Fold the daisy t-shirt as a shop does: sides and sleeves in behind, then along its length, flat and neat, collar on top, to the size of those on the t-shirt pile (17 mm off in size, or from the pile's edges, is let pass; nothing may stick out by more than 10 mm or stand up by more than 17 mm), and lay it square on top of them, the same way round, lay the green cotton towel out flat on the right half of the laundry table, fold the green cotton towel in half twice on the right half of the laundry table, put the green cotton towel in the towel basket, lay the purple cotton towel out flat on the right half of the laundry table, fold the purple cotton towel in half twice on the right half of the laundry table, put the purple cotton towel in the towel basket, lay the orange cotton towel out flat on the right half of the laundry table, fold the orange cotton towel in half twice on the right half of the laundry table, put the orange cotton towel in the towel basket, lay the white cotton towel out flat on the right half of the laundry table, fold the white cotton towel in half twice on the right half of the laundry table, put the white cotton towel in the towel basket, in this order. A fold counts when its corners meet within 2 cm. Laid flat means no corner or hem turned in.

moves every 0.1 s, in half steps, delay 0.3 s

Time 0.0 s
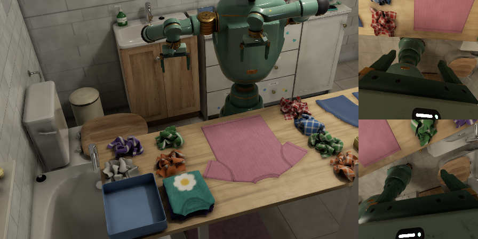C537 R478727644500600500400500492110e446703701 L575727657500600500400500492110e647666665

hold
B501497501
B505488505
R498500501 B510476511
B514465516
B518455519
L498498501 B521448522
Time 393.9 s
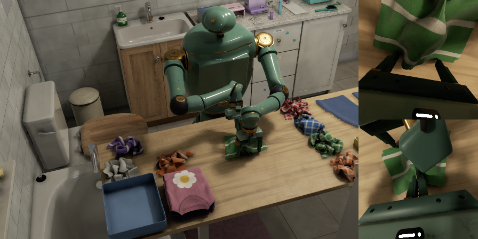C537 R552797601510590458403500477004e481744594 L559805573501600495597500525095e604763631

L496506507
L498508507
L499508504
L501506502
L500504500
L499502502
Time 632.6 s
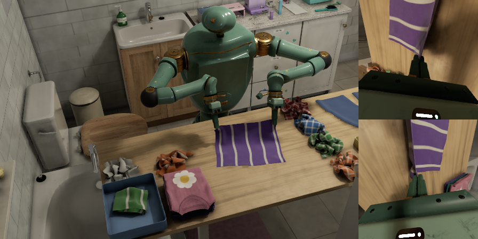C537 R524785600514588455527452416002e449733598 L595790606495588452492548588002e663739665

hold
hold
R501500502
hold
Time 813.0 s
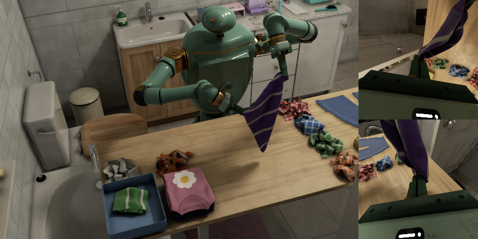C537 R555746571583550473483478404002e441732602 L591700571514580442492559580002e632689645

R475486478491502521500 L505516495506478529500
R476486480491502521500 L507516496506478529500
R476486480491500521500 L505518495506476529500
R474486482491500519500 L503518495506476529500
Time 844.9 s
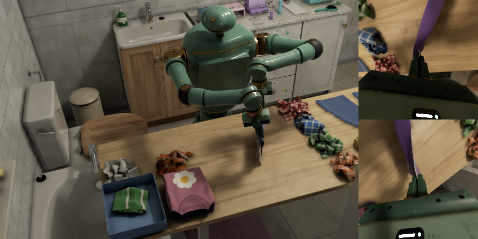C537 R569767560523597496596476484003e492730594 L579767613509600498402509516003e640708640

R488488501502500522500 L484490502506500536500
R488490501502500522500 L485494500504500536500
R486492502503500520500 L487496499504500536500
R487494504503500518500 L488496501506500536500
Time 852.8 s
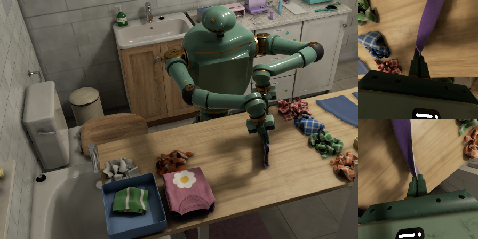C537 R574774555531595494593468484003e495732595 L584773609517599497403517515003e640712640

R472524506499498490500 L470524504498502486500
R472524506497498490500 L471524506497500488500
R471524506498500492500 L471522508497500488500
R476518505500500494500 L477518508497500490500
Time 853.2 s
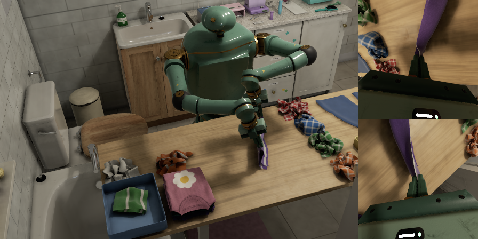C537 R568779556538592493591461484003e484737593 L577779609527596496405528515003e630712633

R484512502501500496500 L485514506
R492506502 L493508504499500498500
R499500502499500498500
hold
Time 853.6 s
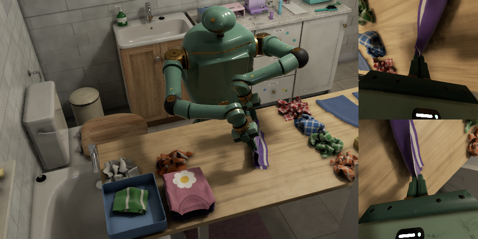C537 R562784557544590492588456485003e474743594 L571784610536593494408536515003e620712629

hold
hold
hold
R494506502499500498500 L494504502499500498500
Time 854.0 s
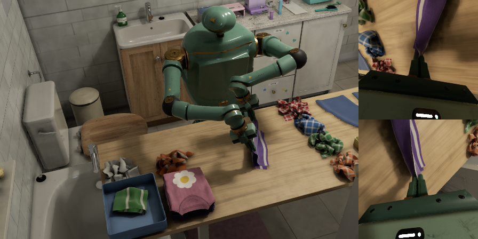C537 R561785557545589492588454485003e473744594 L571785611537593494408537514003e618713628

R486512502499500496500 L488512503500500494500
R478520502498500492500 L481520505499500490500
R474522505497500490500 L474524505499500488500
R475522507499500490500 L472526506496500487500
R475522507499500488500 L472526506496500487500
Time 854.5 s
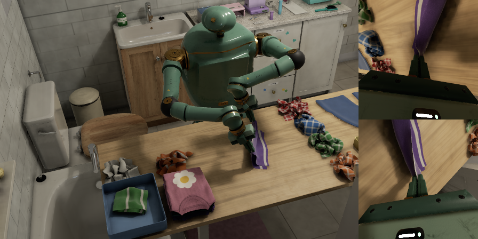C537 R560787557546588492587453485003e471745595 L569787611539592494409540514003e616713627

R473524508499500488500 L474526505498500486500
R473524508499500488500 L474524503498500486500
R474526505499500490500 L472524504496502487500e445520495
R474528505497500490500 L472526504497502488500
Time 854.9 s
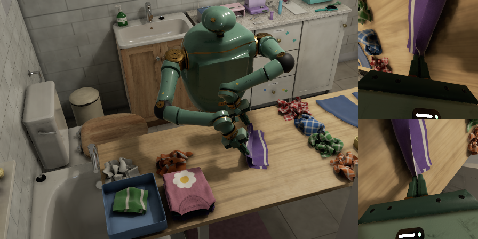C537 R554792558553584490583446486003e462751597 L563792612549587492414549514003e604714624

R476526505497500490500 L472526504499500488500
R477524506499500490500 L474524503498500486500
R474522505499500490500 L472522506496500487500e445528503
R472520506498500492500 L469520507497500490500e457538504
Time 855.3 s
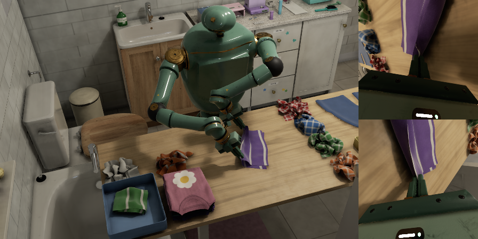C537 R549798559560579489578439487003e454756601 L558798613557582491419558513003e591718623

R476514505498500494500 L474516505498500492500e466536503
R482508503499500496500 L485508504498500494500e478522504
R488504503
R496500501 L498500501
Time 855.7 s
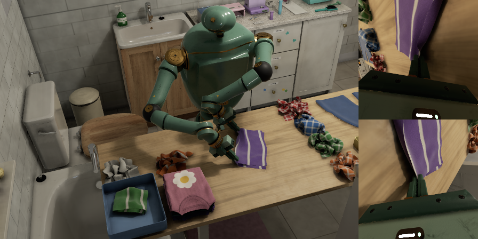C537 R543803560565575488574434487003e447761606 L551803614564576490425565512003e580724624

hold
hold
hold
hold
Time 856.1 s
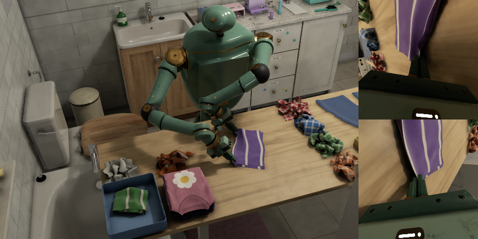C537 R541804560565575488574433487003e445761608 L550804614566575489426566511003e577727625

R497498503500500500521 L497500503500500500521
R492498502 L492500502e494510500
R487496504 L487496504e492514500
R482494503 L485494504e494506502
R478492504 L481492505e492512502
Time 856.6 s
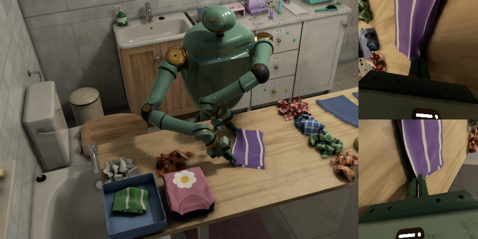C537 R541803561565575488574434487020e445761608 L549804614566575489426566511017e576727625

R479490506501500502500 L479490506501500502500e496520501
R476484505501500504500 L478486504501500504500e498516501
R478478504502500506500 L480480503502502506500e502506499
R485470504501502512500 L488470503501504512500e524496495
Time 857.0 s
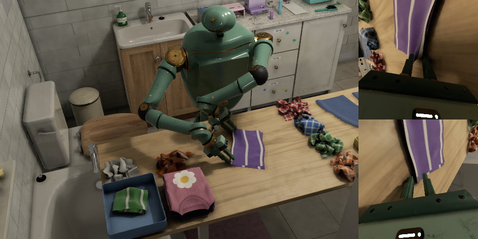C537 R537802561565575488574434487024e442760609 L546803615566575489426566512024e575730625

R492464502503506520500 L499462502503506518500
R502458499505506524500 L511458501505508524500
R504462501505506524500 L516458500505508524500
R504468501503506520500 L516466500503506518500
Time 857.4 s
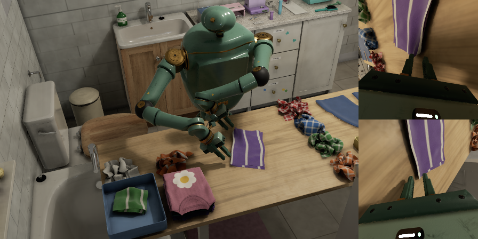C537 R532797562560579488578439486024e439757609 L542797615560579489422561514024e577731624

R502476501503504512500 L514476498501502510500
R499486502502502506500 L508488500501500504500
hold
hold
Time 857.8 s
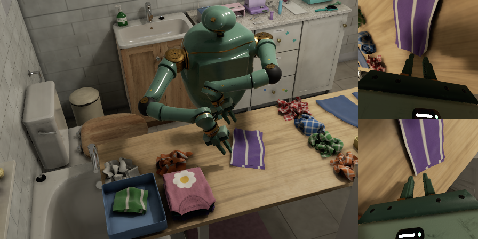C537 R533790562547588488585452480024e444749603 L546790615546588488414548520024e590728623

L500498500500500500500
hold
L501500502
hold
hold
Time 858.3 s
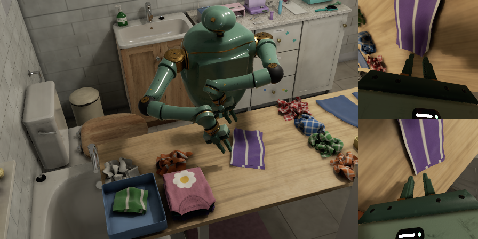C537 R533789562545588488586453479024e444747602 L546789615546588489414547520024e592727623

R516500498501500502476 L513504501502498508476
R531500493501498504500 L527510499502496516500e559536502
R547502491502498508500 L543518496505494524500
R555504489503498510500 L549524497506494529500
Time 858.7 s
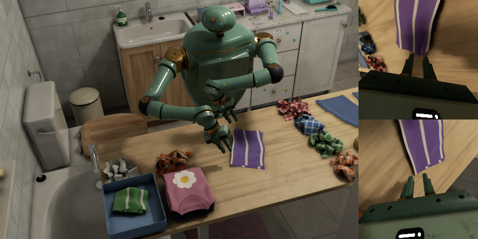C537 R533789562545588488586453479024e444747602 L546789615546588489414547520024e592727623

R559502488503498510500 L541524499507492531500
R557502488501496510500 L531524500504492530500
R550504492500496508500 L516524500503494526500e553568533
R546506495500498508500 L504526499504496522500
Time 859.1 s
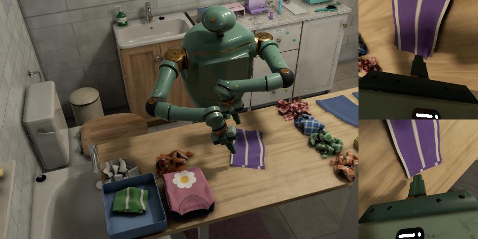C537 R542790560541591491588458480000e455747598 L554792614531595494407531518000e609737624

R549506497500500508500 L496530501503496518500
R549506497500498506500 L492532502502496516500
R545508498502498506500 L491528505502498514500
R539508497502498506500 L489522505501498512500
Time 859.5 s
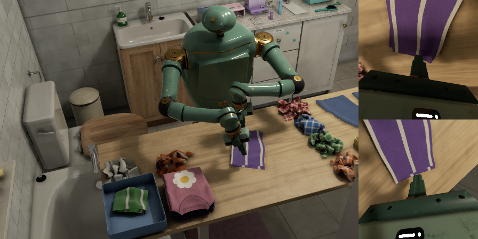C537 R553791558535593493592464481000e470745595 L558798614511599498402511514000e622751631

R535508499500498506500 L483516507500500506500
R531508500 L477510506
R527506499499498504500 L474508503e477514498
R525506499 L476508503
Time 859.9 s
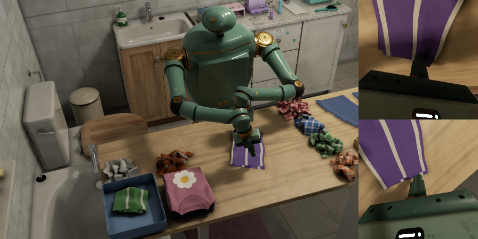C537 R563793557530595495593469482000e483744594 L556804614501600500401501512000e624760636

R523506502 L482506503
R519508501 L490506501
R514506498
R510504499 L499504502
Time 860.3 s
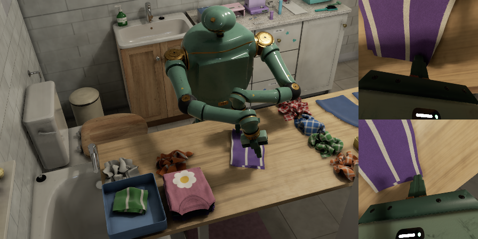C537 R569794556527596495595472484000e492744596 L551806615500600500401500513000e619763636

L499504502
hold
hold
hold
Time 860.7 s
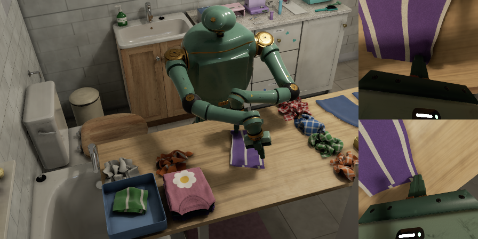C537 R573796556527596495595472484000e496744597 L550807615500600500401500512000e618763635

R500498500
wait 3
R500502500 L499496502500500500516
R502504501501500502500 L501488502
R504508505 L504476501
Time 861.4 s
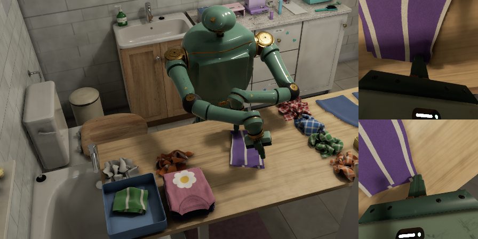C537 R573796556527596495595472484000e496744597 L550807615500600500401500512000e618763635

R504508507 L515468500500502500500
R504510507 L539470499499504498500
R504508505 L565476496499504496500e552480515
R503508503 L578484491501504496500e558488523
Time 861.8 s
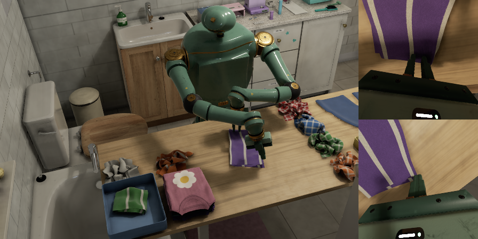C537 R574798556527596495595473484000e497744597 L551803615500600500401500513016e619761634

R503508503 L578490489501504496500e555492526
R501508502 L573494486499504496500e549494528
R501506502 L568498485499502496500e543498527
R501506502 L567500486500502494500e537500529
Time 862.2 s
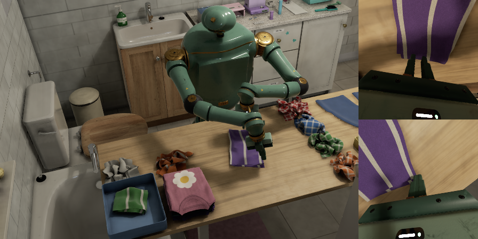C537 R574799557527596495595473484000e497746597 L564799614502600500401502516016e629757637

R502506501 L565502486500504494500e533500528
R502504501 L553504489
L537506492499502498500
L517504495
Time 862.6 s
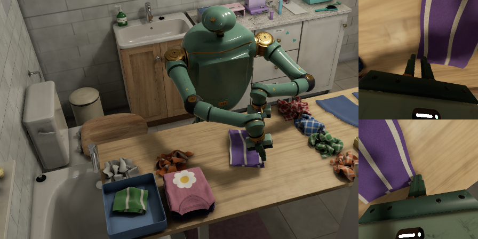C537 R575801557527596495595473484000e498747598 L579799610505600499402505518016e638756643

hold
hold
hold
hold
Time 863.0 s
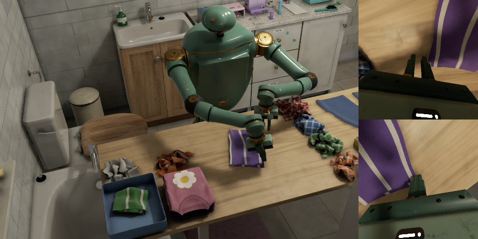C537 R575802557527596495595473484000e498747598 L586800608506600499402506519016e643757647

R499500502500498500500 L493502506500498500500
R499502504500496500500 L488508510500496500500
R500506506500496500500 L485514513500494500500
R498508509501494502500 L483516515500492500500
R498510507501492502500 L483518513500490500500
R498510507501492502500 L488518510499490498500
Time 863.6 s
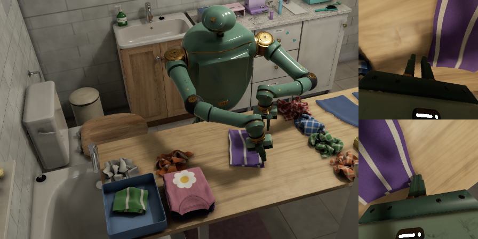C537 R575802558527596496595473485000e498747598 L585801609506600499402506518016e642757647

R497508505 L493516504
R499506502 L496512501
R500506500 L498508501
R502506499 L500508500
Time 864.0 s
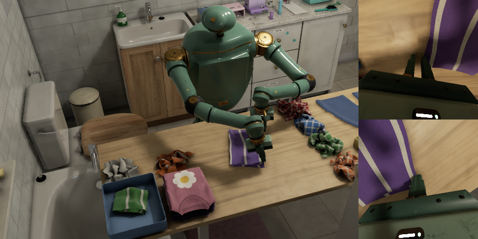C537 R575804559526597497596474490000e499748598 L582805612507600499401507511016e641759646

R499504498 L500506500
R499502498 L500506500
hold
R500502500
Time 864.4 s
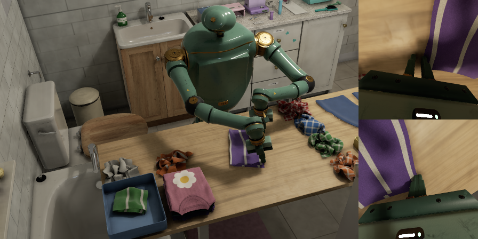C537 R575806559525597498596474490000e499749599 L581807612507600499401507511016e640761647

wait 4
R499502496
R498502494
R498500492
R496500493
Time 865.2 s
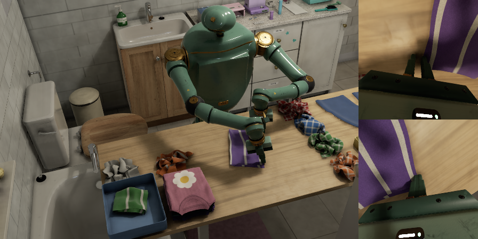C537 R575806559525597498596474490000e499749599 L581807612507600499401507511016e640761647

R496500493
R495500491
R497502490
R498502492
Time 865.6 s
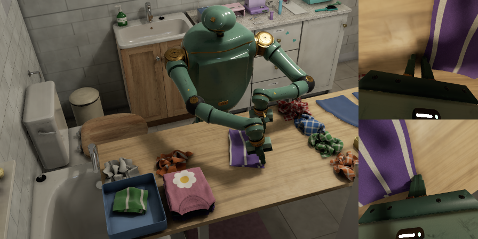C537 R574806558525597498596474490000e500749599 L581807612507600499401507511016e640761647

R498500492
R497502490
R499502490
R500502492
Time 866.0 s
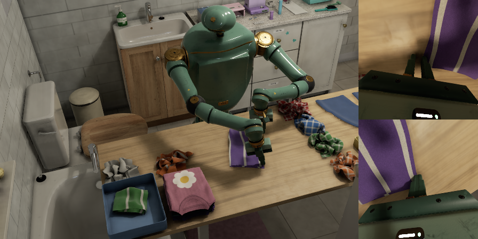C537 R573806556525597498596474490000e500749599 L581807612507600499401507511016e640761647

R500502494
R499502496
hold
hold
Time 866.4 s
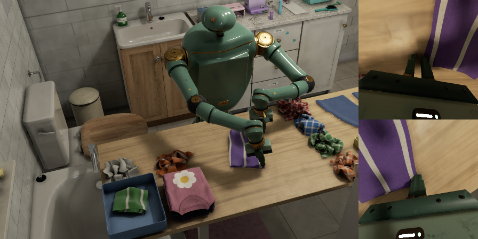C537 R573806554525597498596474490000e502748599 L581807612507600499401507511016e640761647

hold
R500496500 L501500502500500500500
R500488500499502502500 L499492502501502502500
R500478500499504504500 L498482501501504502500
R502472499501504504500 L499474502501504502500e503490495
R502474499 L501478504
